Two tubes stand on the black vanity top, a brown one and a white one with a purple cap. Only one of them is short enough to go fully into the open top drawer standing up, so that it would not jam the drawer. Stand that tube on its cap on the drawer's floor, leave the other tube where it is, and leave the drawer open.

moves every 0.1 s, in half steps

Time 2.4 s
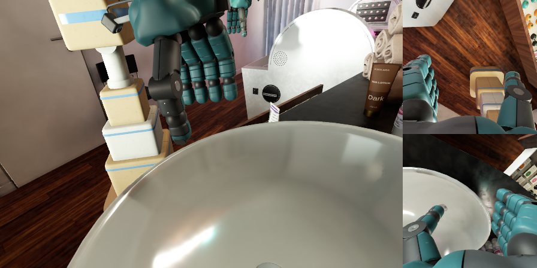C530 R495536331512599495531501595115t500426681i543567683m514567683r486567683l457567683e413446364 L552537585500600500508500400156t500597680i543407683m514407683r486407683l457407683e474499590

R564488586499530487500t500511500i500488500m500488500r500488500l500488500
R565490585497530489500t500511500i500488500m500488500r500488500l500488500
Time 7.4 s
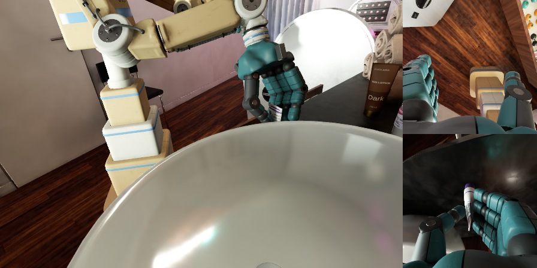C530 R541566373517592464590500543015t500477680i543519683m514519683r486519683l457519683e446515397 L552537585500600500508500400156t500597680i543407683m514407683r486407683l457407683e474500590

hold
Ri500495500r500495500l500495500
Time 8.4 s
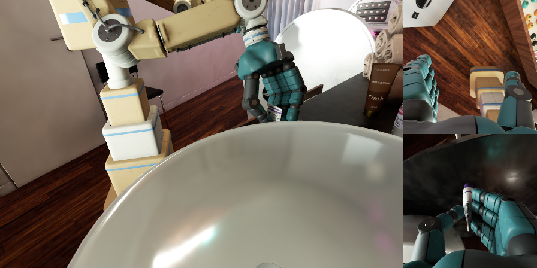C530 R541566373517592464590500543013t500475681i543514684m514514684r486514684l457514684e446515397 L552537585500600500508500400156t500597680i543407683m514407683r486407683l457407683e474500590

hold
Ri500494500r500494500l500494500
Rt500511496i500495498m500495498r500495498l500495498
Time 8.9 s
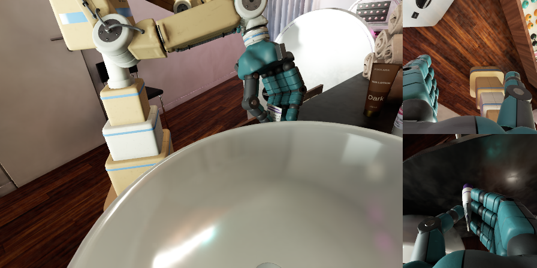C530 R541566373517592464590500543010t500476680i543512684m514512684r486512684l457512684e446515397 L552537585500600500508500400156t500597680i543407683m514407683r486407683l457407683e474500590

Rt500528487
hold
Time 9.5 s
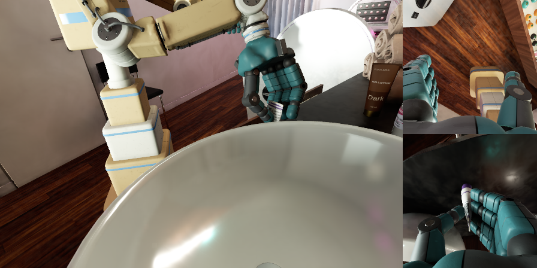C530 R541562373517592464590500543009t500477679i543512683m514512683r486512683l457512683e446513396 L552537585500600500508500400156t500597680i543407683m514407683r486407683l457407683e474500590

R503454503
R501468504
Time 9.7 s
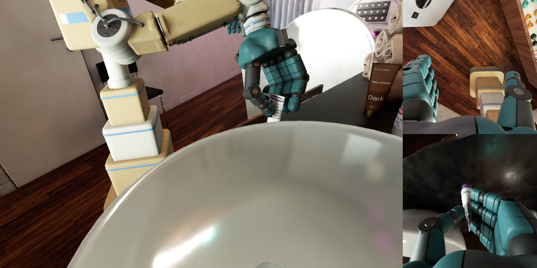C530 R542558373518591463590500543009t500477679i543512683m514512683r486512683l457512683e447512395 L552537585500600500508500400156t500597680i543407683m514407683r486407683l457407683e474500590

R497486503499500501500
hold
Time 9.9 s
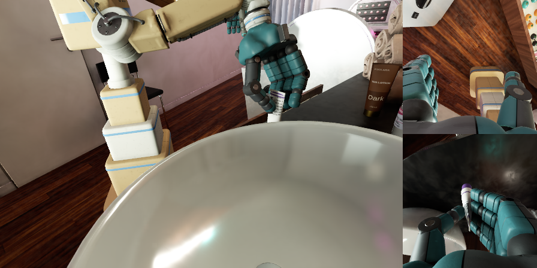C530 R542556373518591463590500543009t500477679i543512683m514512683r486512683l457512683e448511395 L552537585500600500508500400156t500597680i543407683m514407683r486407683l457407683e474500590

hold
R496454501500490500500
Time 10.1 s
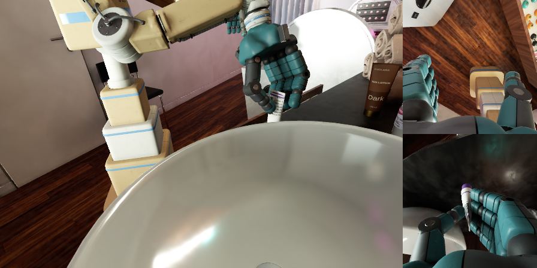C530 R542557373517591463590500543009t500477679i543512683m514512683r486512683l457512683e448511395 L552537585500600500508500400156t500597680i543407683m514407683r486407683l457407683e474500590

R493414501501478499500
R490390499501472499500
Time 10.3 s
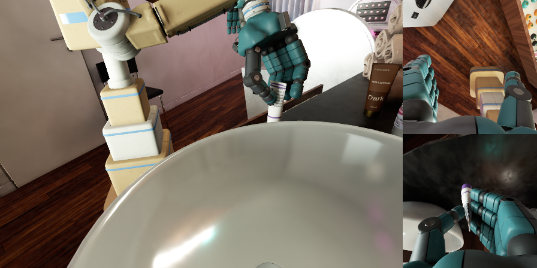C530 R542551373519591464588500548009t500477679i543512683m514512683r486512683l457512683e446507390 L552537585500600500508500400156t500597680i543407683m514407683r486407683l457407683e474500590

R489394500501470501500
R494392506501468501500
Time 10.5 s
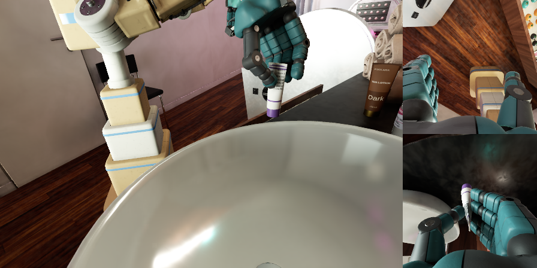C530 R541540373523591467582500557009t500477679i543512683m514512683r486512683l457512683e445501385 L552537585500600500508500400156t500597680i543407683m514407683r486407683l457407683e474500590

R501396516503468500500
R509424542503468500500
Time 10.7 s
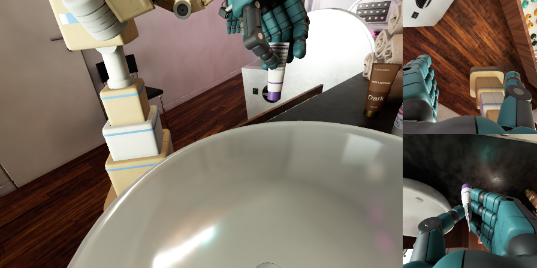C530 R541529374527592470575500566009t500477679i543512683m514512683r486512683l457512683e445494380 L552537585500600500508500400156t500597680i543407683m514407683r486407683l457407683e474500590

R516458572501466501500
R521486595501466501500
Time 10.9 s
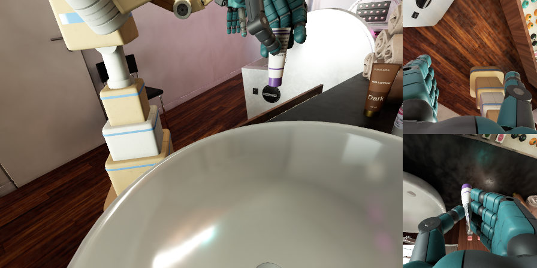C530 R543522382531592476564499577009t500477679i543512683m514512683r486512683l457512683e447493381 L552537585500600500508500400156t500597680i543407683m514407683r486407683l457407683e474500590

R524496603501470499500
R521502606501472499500
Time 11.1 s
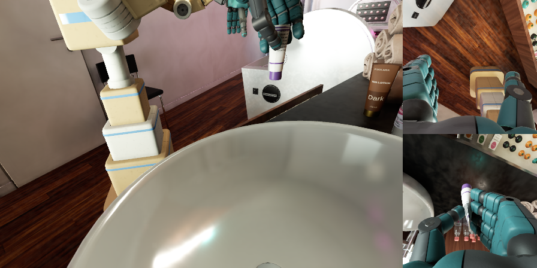C530 R545522390533592479556499583009t500477679i543512683m514512683r486512683l457512683e451497386 L552537585500600500508500400156t500597680i543407683m514407683r486407683l457407683e474500590

R517504605501470499500
R519506603503470500500
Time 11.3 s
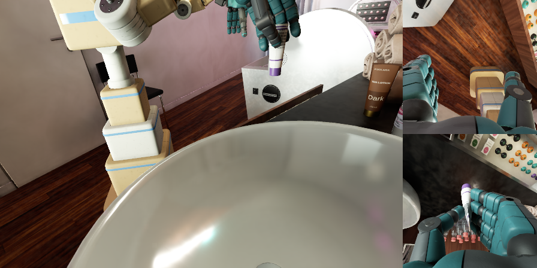C530 R548523404536592484544498590009t500477679i543512683m514512683r486512683l457512683e455502392 L552537585500600500508500400156t500597680i543407683m514407683r486407683l457407683e474500590

R519510600503470500500t500526489
R520522599503470500500
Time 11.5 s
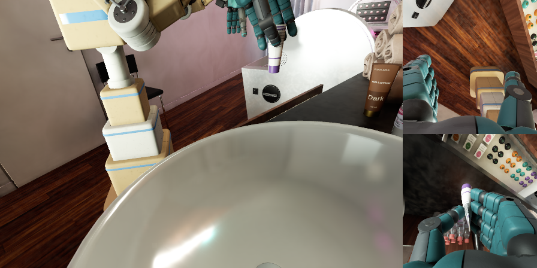C530 R550524412537592488537498593009t500477679i543512683m514512683r486512683l457512683e459507400 L552537585500600500508500400156t500597680i543407683m514407683r486407683l457407683e474500589

R516540595501470499500
R514560582503470497500
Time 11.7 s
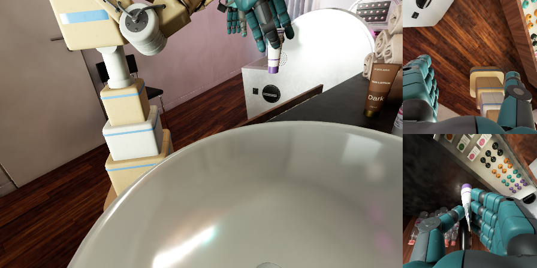C530 R553528423538592492526497596009t500477679i543512683m514512683r486512683l457512683e461512407 L552537585500600500508500400156t500597680i543407683m514407683r486407683l457407683e474500589

R513576572503470497500
R510584564503470500500
